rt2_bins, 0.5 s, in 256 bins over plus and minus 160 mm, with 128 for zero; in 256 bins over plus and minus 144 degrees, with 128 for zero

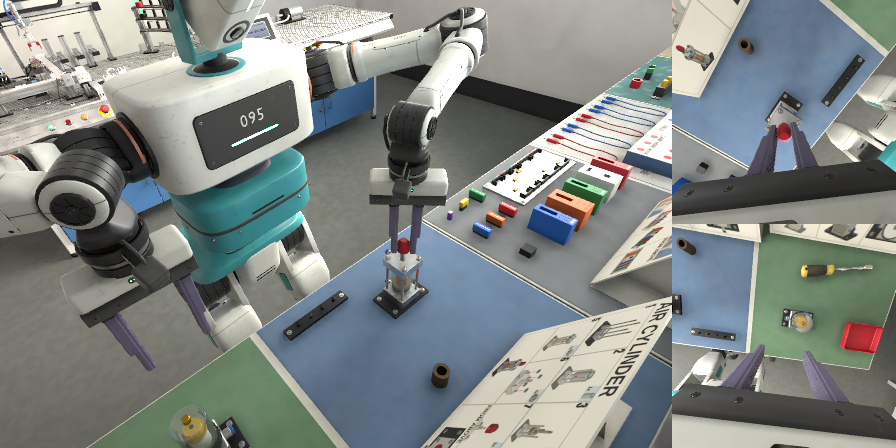R 304 -288 233, 0 0 -100, -8 -100 0, 71. L 382 135 160, 0 1 -100, -79 -62 0, 25. Base. Camera 696 -318 684, -57 51 -65, 71 70 -7

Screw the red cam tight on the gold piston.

0 128 128 128 128 128 128 113 128 128 128 128 128 128 176 128 128 128
